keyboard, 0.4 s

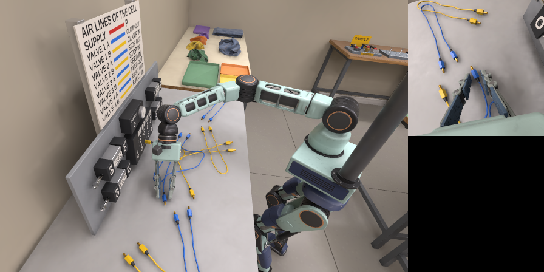R -87 667 498, 0 85 -53, -100 1 1, 30. Base. Camera 692, 5 62 78, 100 -8 0

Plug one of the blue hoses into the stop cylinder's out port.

> f2 x10
